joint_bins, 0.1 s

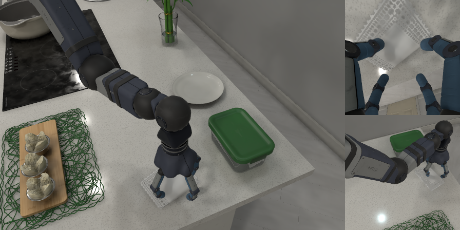R joints -55 29 74 0 -103 8, 264 384 962, 0 1 -100, 67 74 1, 83, tips 0 -50 147, 49 0 147, 0 50 147, -50 0 146. Torso joints 617. Base. Camera 641 456 1587, -70 -14 -70, -16 99 -4

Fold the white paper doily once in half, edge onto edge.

128 128 128 130 128 119 139 128 130 128 127 128 128 128 127 128 129 128 128 128 128 128 128
